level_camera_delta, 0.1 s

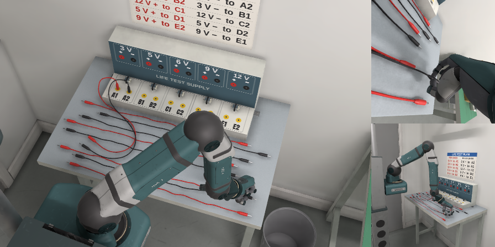R 219 1495 683, 29 93 -23, 63 0 78, 0, tips 16 38 104, 20 57 107, 6 45 63. Base. Camera 1517, 0 83 55, 100 0 0

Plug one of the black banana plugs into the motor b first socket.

R494459518504499500500t502503499i500495497m500500500 B500500500
